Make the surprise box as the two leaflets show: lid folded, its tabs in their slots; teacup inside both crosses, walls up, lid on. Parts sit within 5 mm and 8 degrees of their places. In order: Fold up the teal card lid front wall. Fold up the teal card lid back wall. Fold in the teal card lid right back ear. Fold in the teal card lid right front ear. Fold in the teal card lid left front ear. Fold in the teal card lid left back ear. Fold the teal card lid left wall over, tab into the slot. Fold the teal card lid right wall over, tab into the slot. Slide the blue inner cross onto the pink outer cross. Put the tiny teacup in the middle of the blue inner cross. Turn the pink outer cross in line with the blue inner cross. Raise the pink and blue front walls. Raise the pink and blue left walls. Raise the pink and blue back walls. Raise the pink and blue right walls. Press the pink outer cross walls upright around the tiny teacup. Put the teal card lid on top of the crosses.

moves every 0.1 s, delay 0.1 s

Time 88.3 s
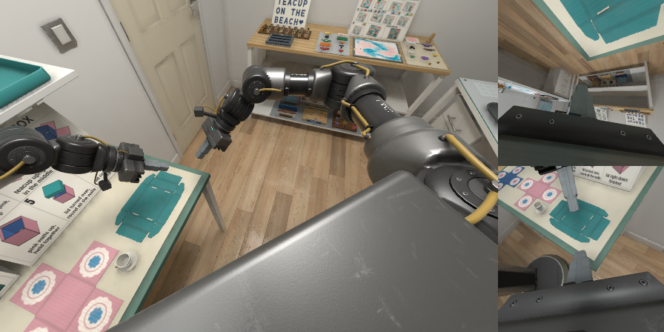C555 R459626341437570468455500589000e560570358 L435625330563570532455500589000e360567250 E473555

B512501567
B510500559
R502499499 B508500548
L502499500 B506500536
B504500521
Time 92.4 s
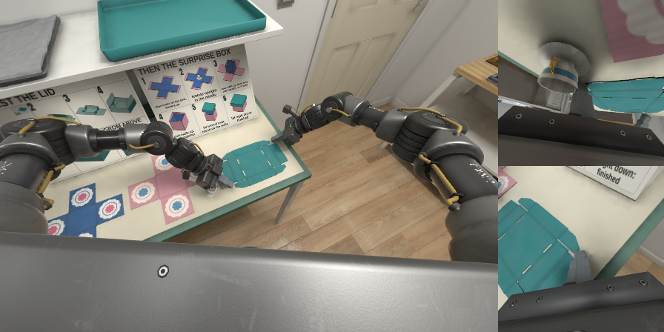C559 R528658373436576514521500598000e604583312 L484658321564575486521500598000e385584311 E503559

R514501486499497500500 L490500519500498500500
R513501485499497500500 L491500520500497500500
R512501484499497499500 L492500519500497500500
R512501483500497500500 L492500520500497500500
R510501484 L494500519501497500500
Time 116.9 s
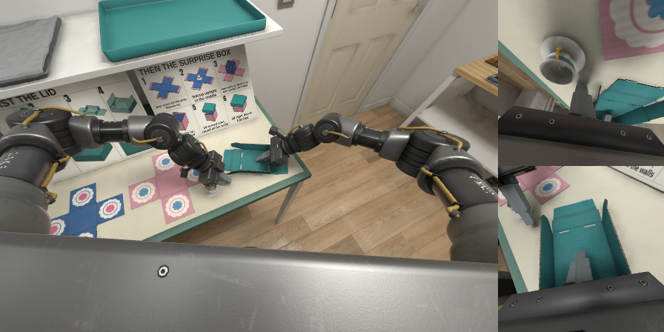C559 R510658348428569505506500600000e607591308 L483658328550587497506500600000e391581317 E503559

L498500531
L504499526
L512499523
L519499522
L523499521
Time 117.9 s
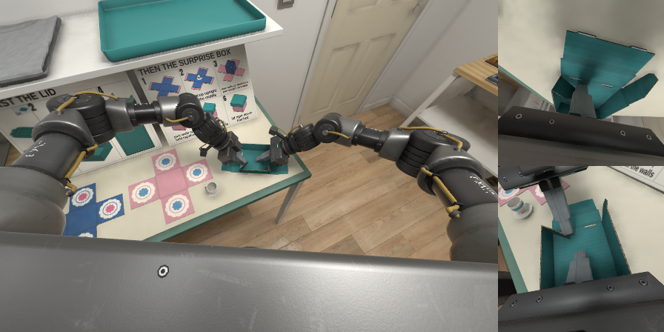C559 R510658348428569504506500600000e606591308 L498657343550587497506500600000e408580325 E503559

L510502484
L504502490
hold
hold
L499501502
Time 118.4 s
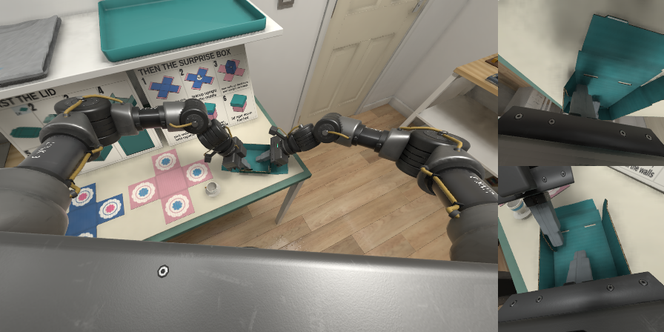C559 R510658348428569504506500600000e606591308 L501658339550587497506500600000e409581325 E503559

L495500511
L489500519
L481500518e489491499
L475501509
L471501498
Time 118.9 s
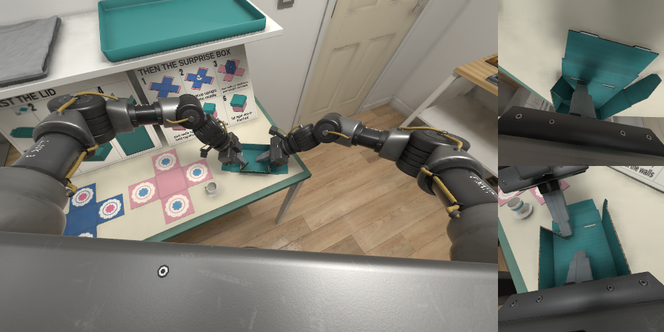C559 R510658348428569504506500600000e606591308 L494658344550587497506500600000e405578324 E503559

L473499492501500500500
L483487509508500499500
L494476532516500499500
L499477552522500499500
L500488559523500499500
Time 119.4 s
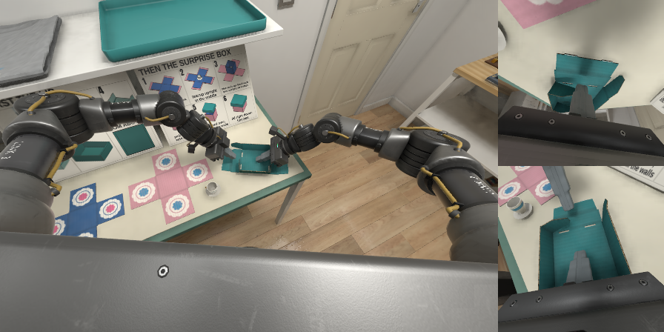C559 R510658348428569505506500600000e606591308 L487650354551585514506481598000e396575322 E503559

L498501560519500499500e505502502
L499511556512500499500
L500518541504500500500
L501522522497500500500
L499517496492499500500
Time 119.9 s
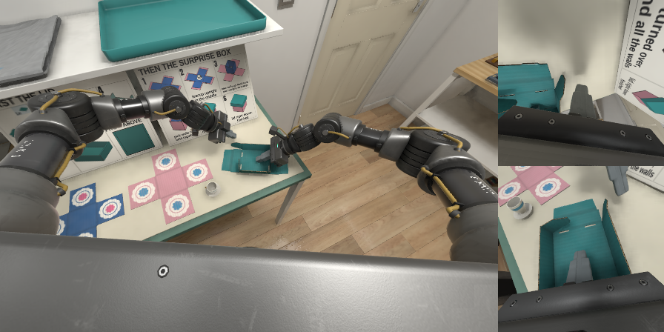C559 R510658348428569504506500600000e606591308 L486655376552581527507465593000e403578323 E503559

L496510477490499501500
L493503470493500501500
L494500473
L500499476499500500500
L509499477
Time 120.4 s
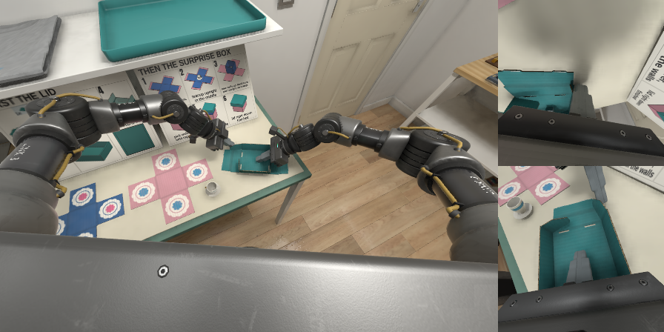C559 R510658348428569505506500600000e607591308 L484657365551584520506474596000e399578322 E503559

L516500476e503501501
L521500476
L524500480
L524500486
L523501497
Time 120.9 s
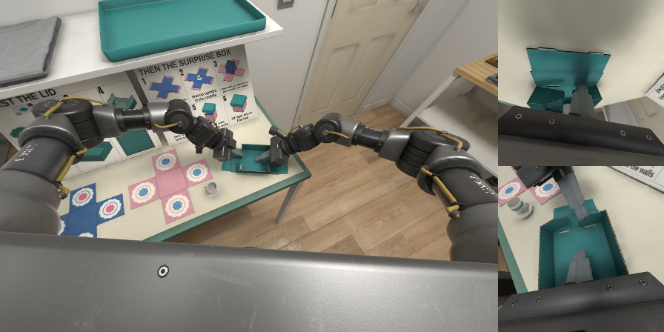C559 R510658348428569504506500600000e606591308 L495656353551584520506474596000e402580322 E503559

L522502507
L517502515
L511502516
L505502512
hold
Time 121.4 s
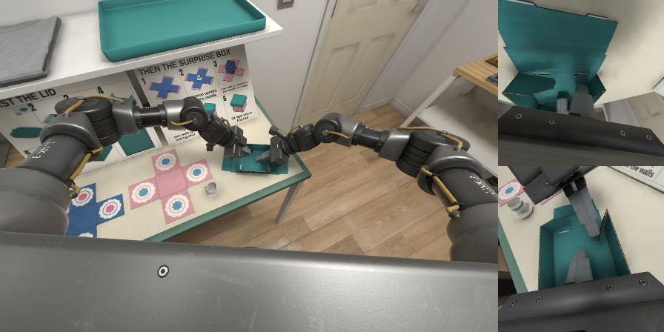C559 R510658348428569504506500600000e606591308 L502657358551584519506474596000e410581325 E503559

hold
L499500499
L494499491
L488499484
L479500487
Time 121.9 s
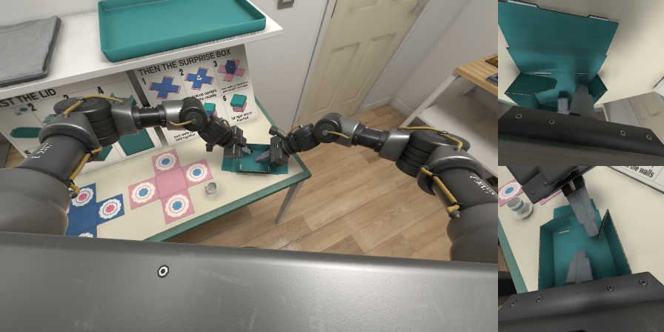C559 R510658348428569504506500600000e606591308 L500656354551584519506474596000e407581324 E503559

L474500496e476495492
L472500509e479492494
L475500517500502501500
L483496514503510506500
L491490505506519511500
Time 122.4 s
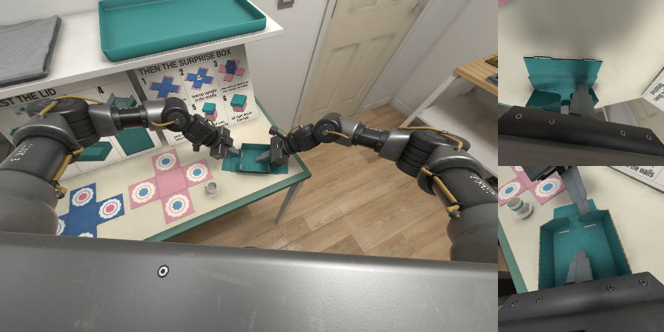C559 R510658348428569504506500600000e607591308 L488656357550585518512473595000e399577322 E503559

L495487499508525514500
L494488497508526515500
L490490497508526515500
L486492496508526515500
L483495496508526515500e510475507
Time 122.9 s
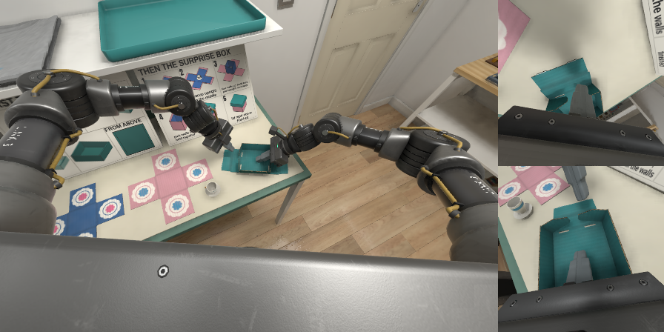C559 R510658348428569504506500600000e606591308 L484650356536593512555468578000e404567327 E503559

L483497496508525514500
L483500496509526514500
L484504497509526514500
L484507497508526515500
L486510498508525515500
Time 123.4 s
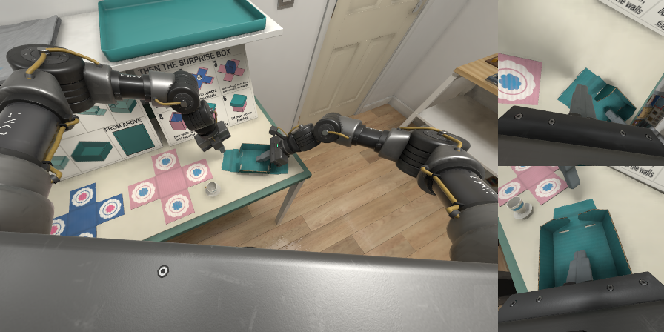C559 R510658348428569505506500600000e607591308 L475650353516597516591479535000e409557330 E503559

L488513499509525515500
L491514501508525514500
L495512502507521512500e519499504
L497509502505515509500e514497504
L499505501503508505500
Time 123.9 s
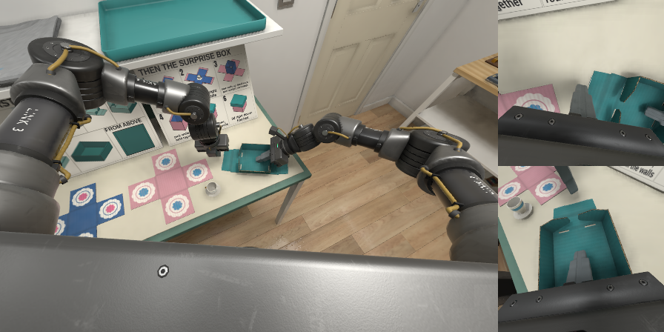C559 R510659348428569504506500600000e606591308 L471656353503597524600497498000e416557331 E503559

hold
hold
hold
L502507500
L504512500
L505512500
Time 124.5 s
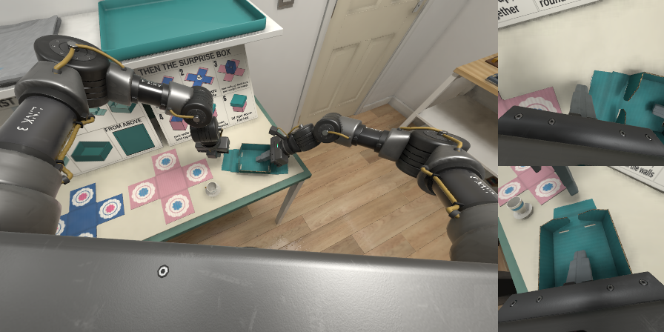C559 R510658348428569505506500600000e607591308 L471658353501597526600500494000e419558332 E503559

L506506500
L506503500
L506502500
L505502501
hold
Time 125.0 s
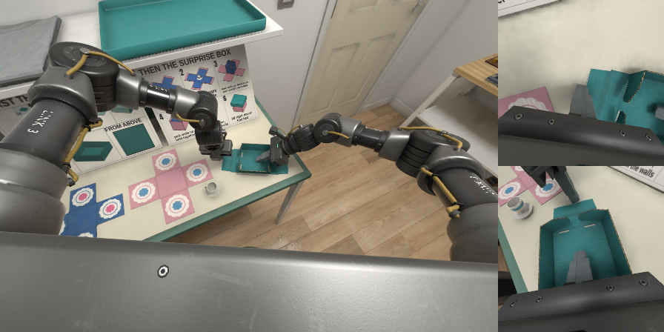C559 R510658348428570505506500600000e607591308 L473660353501597526600501494000e422559332 E503559

L504498501
L504494500
L506491500
L507490500
L509491500
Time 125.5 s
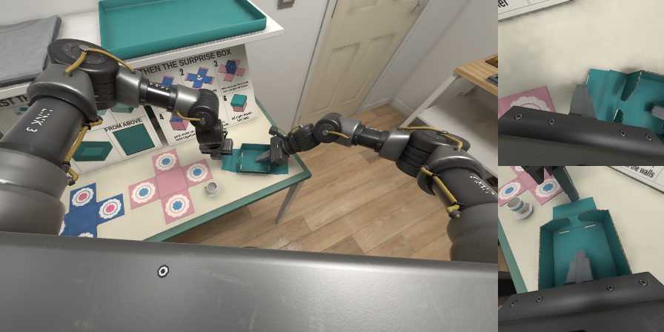C559 R510658348428569504506500600000e607591308 L474657353500597526600501494000e422557332 E503559

L509493500
L499497501
L488502501
L487511501
L495517501
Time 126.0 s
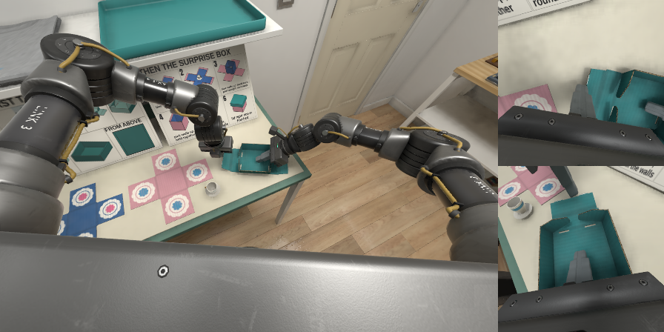C559 R510658348428569504506500600000e606591308 L471655353501597526600501494000e419557332 E503559

L506514501
L511507500
L509497500
L506492500
L510486500
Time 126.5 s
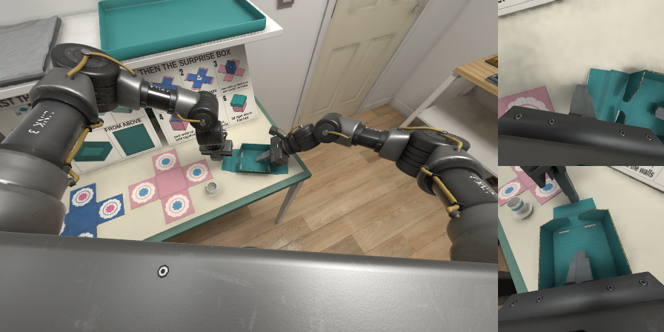C559 R510658348428569504506500600000e607591308 L473659352500597526600501494000e422558332 E503559

L515482500
L517481500
L517484500e512487502
L514487500e512487502
L514489501
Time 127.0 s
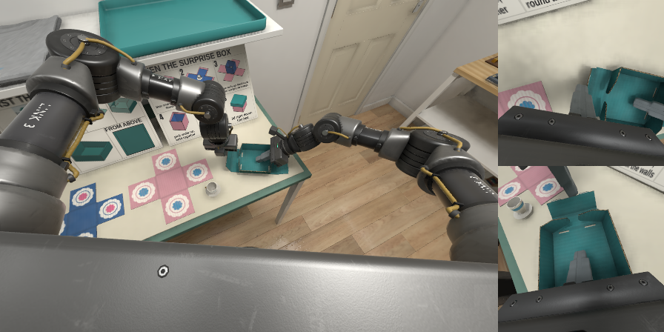C559 R510658348428569504506500600000e606591308 L479650352501597526600501494000e427552333 E503559

L515490501
L517491501
L516497501
L514503500
L513505500
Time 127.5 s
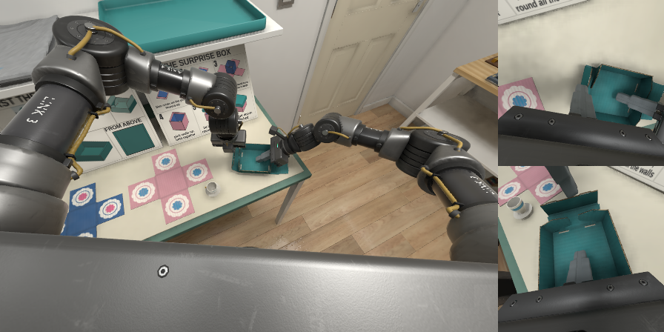C559 R510658348428569505506500600000e606591308 L487646352501597526600500494000e434550334 E503559

L514504500
L514503499
L509503500
L490502502499500498500
L469501504499500496500
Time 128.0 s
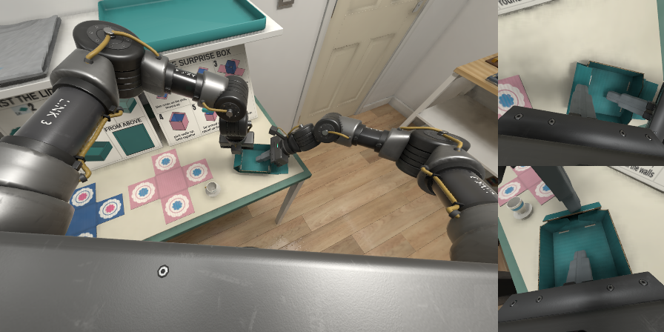C559 R510658348428569504506500600000e606591308 L492648351501597526600500494000e436551334 E503559

L454507505500500495500
L454516505500500495500
L471527504
L491532503
L510525500500500502500e517516502
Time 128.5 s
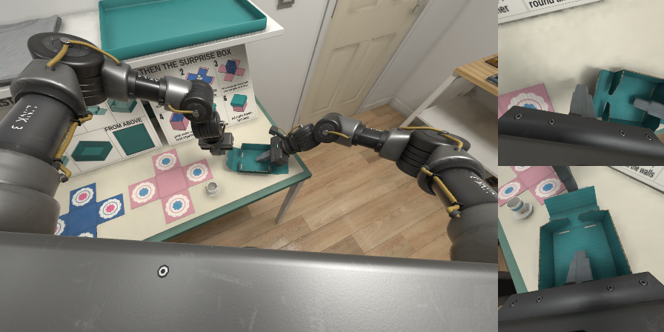C559 R510658348428570505506500600000e607591308 L475655353508596525600493494000e418559331 E503559

L519512500500500505500e532506505
L520503500e530499505
Re498500501 L515502499500500501500
L510501499500500492500
L507500500499500484500
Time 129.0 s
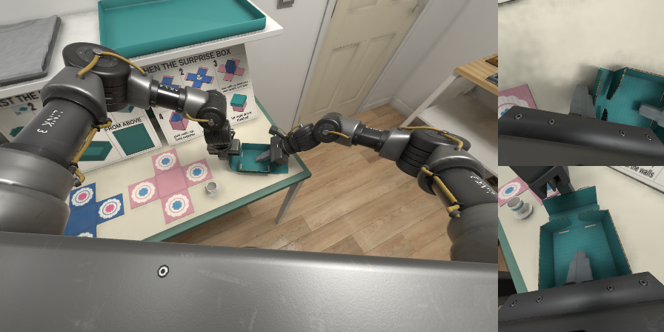C559 R510658348428569505506500600000e606590308 L482659353504597526600497494000e425560333 E503559

L503498500498500478500
L504496500498500475500
L504494501498500474500
L506493501499500474500
L510493500499500478500
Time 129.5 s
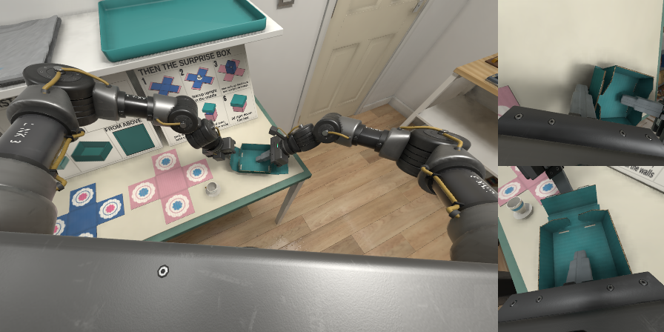C559 R510658348428569504506500600000e607590308 L484658352541588523591459495000e399569324 E503559

L513493499499500482500
L514495499499500486500
L511498500499500489500
L507500500500500493500
L503501501500500497500
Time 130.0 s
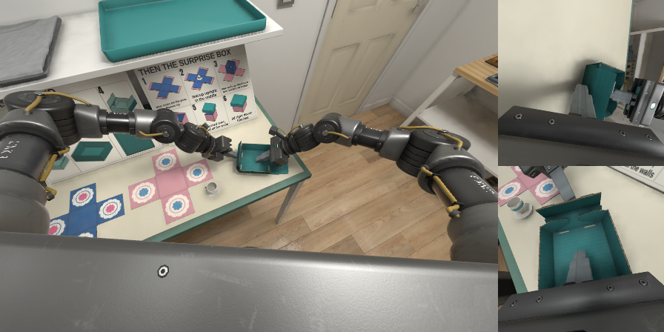C559 R510658348428569504506500600000e606590308 L489655351563575522577437496000e392576319 E503559

L501501501
hold
hold
L500496501500500500514
L501491501500500500516
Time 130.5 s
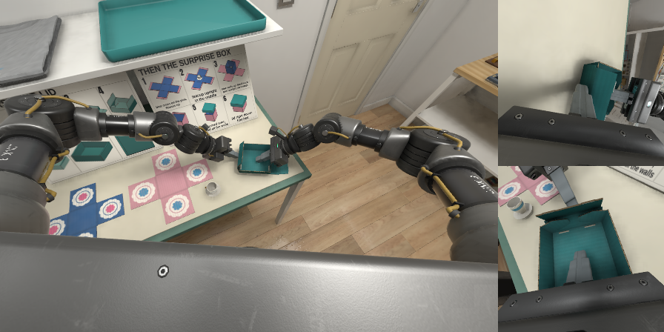C559 R510658348428569504506500600000e607590308 L489655351563574522577436495000e392576319 E503559

L505488501
L509491500500500500522
L511496500500500502500
L510502500500500505500
L508505500500500510500e524487515
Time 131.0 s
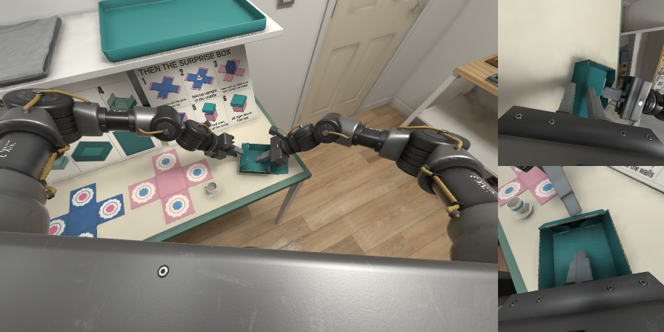C559 R510658348428569505506500600000e607590308 L493651351561576522578438495022e395573321 E503559

L505508500500500516500e533482519
L503509500501500520500
L501509501501500520500
L499509501501500518500
L498510502500500515500
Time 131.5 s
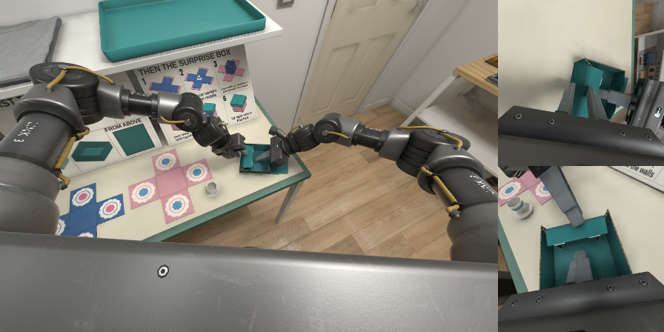C559 R510658348428569505506499600000e606590309 L495652352540588524592460494023e409565329 E503559

L499511501500500513500
L499513501500500514500
L499516501500500517500
L499519501500500520500
L499521501499500519500
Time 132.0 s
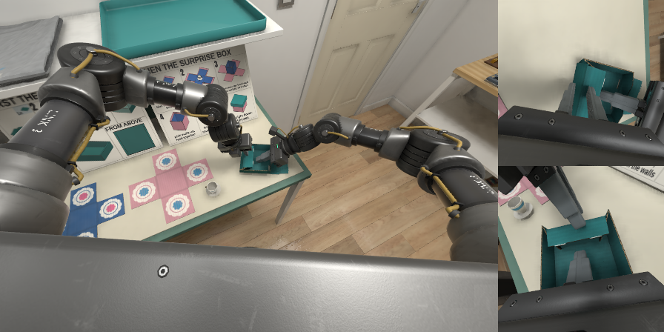C558 R510658348428570505506499600000e607590310 L496652352516595526599485494023e431558335 E503559

L499524501499500516493
L498525501499500510500
L496525501499500506490
L495524501
L490524502497500504487
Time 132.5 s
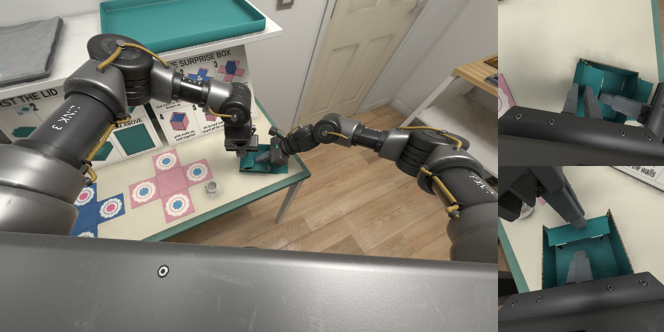C558 R510658349428570505506499600000e606590310 L496651353504596528600497494013e440556335 E503559

L489523502
R500509502 L485522502
R499509502 L485521502
R499509502 L488518502499500503500
hold
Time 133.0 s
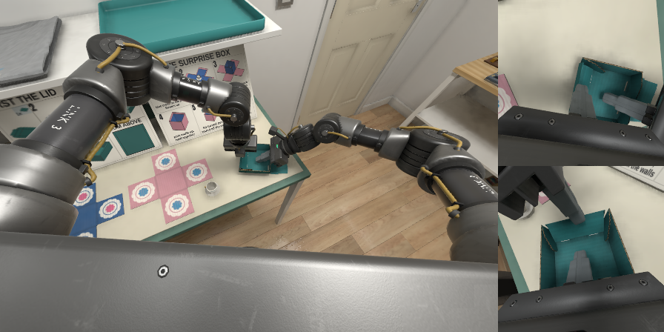C558 R510658348428570505506499600000e606590309 L495652352502596527600499494000e440556335 E503559

L495518501499500501514
R503509501 L499521501498500501507
L500524501498500500500
L500526501
L507524501
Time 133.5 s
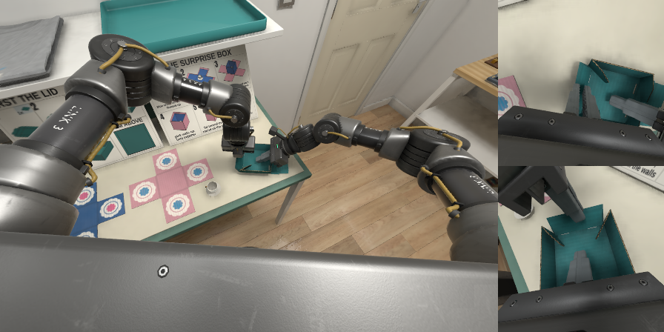C558 R510658348429570505506499600000e607590310 L492654353498596527600503495008e441557335 E503559

R504509502 L512521501
L504507503499500498520
L501499501
R499509498 L498498500500500499500
R500509499 L498495501
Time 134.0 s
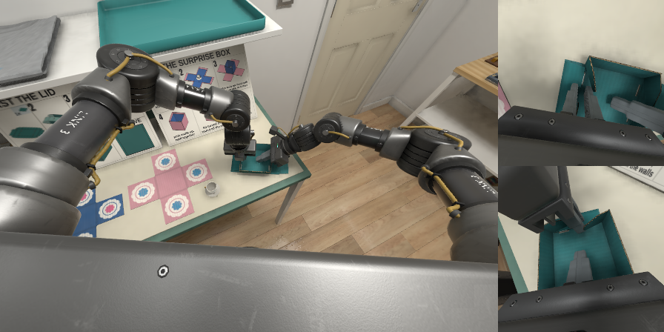C559 R510658348428570505506500600000e607590308 L494658351502597526600500494024e441560334 E503559

R501509499 L499491501e498489501
L500481501
L499474501
L494481502
L488495502
